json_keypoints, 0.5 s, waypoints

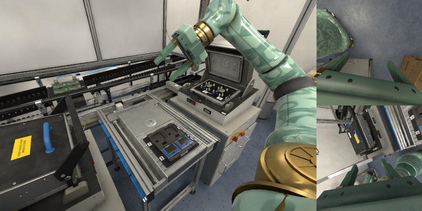R 403 -349 1313, 35 66 -66, -24 -62 -75, 68. L 41 473 725, 0 0 -100, 27 96 0, 110. Base. Head -42 33. Camera 117 -60 1445, 62 -56 -55, -67 -74 0
{"right": {"points": [360.4, -428.2, 1392.7, 413.4, -321.8, 1345.9, 392.1, -376.4, 1280.2]}, "left": {"points": [40.8, 472.4, 844.8, 57.9, 535.5, 725.1, 23.3, 410.2, 724.6]}, "base": [0.0, 0.0, 0.000], "head": [-0.731, 0.576]}

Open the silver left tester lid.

{"right": {"points": [359.0, -428.2, 1393.0, 412.2, -321.8, 1346.3, 390.9, -376.5, 1280.6]}, "left": {"points": [40.4, 472.7, 844.8, 57.6, 535.9, 725.0, 23.0, 410.5, 724.6]}, "base": [56.3, 64.2, 0.209], "head": [-0.729, 0.576]}
